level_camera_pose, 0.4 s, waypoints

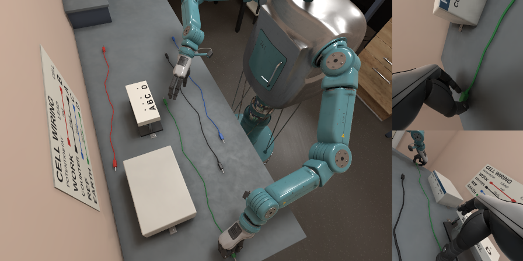R -29 707 598, -13 94 -32, -36 -34 -87, 96, tips 15 -12 123, 21 106 124, 4 106 125. L 166 813 12, 20 87 -46, 92 0 39, 13, tips 15 -27 124, 15 -66 125, 6 -44 74. Base. Camera 1711, 5 87 50, 100 -6 0
R493677400487594468464466413096t500500500i500500500m500500500 L541703253520587454592500539013t500500500i500500500m500500500 B500500500

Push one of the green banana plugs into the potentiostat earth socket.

L541704253520587454592500539013
